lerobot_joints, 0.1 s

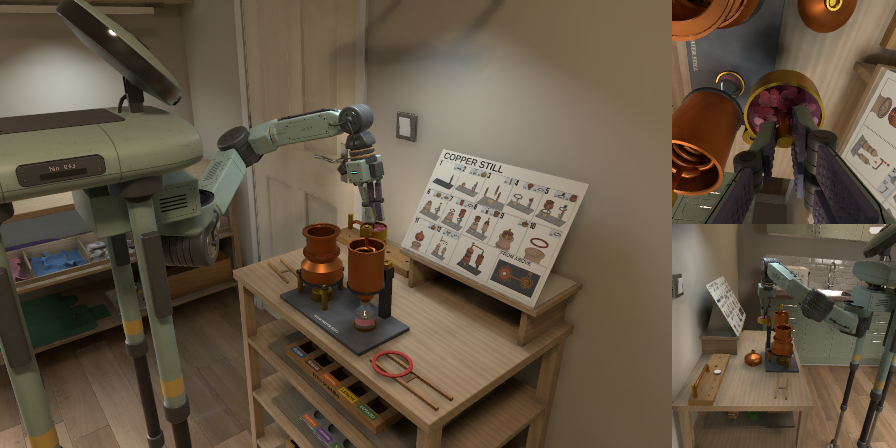R joints -47 111 68 105 -120 -90 14, 661 -138 262, 5 -24 -97, 98 19 0, 12. Torso joints 620. Base. Camera -121 -1011 715, 56 74 -38, 80 -61 0
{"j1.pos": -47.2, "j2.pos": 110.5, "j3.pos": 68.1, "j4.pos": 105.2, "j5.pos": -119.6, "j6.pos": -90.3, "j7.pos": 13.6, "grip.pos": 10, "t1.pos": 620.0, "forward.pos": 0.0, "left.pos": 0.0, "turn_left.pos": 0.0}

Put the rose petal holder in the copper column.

{"j1.pos": -54.0, "j2.pos": 111.7, "j3.pos": 62.2, "j4.pos": 108.5, "j5.pos": -124.0, "j6.pos": -93.6, "j7.pos": 12.6, "grip.pos": 6, "t1.pos": 618.9, "forward.pos": 0.1, "left.pos": 0.0, "turn_left.pos": 0.0}
